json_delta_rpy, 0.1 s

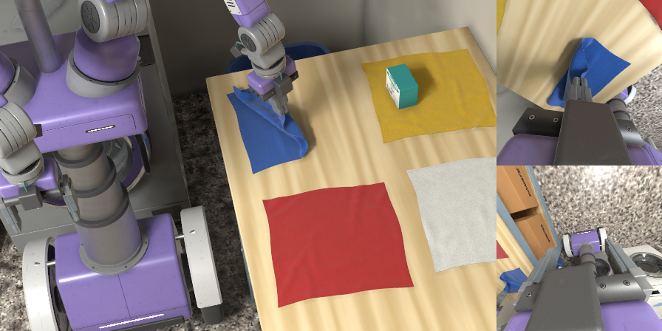R 484 3 1109, 0 0 -100, 0 -100 0, 94. L 198 480 977, -5 11 -99, 45 -88 -12, 2. Camera 1455 299 2232, -66 5 -75, 18 98 -10

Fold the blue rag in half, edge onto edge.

{"left": {"position": {"x": 6.4, "y": -13.1, "z": -3.0}, "rotation": {"roll": 1.5, "pitch": 0.7, "yaw": -3.5}, "grip": 0.00}}
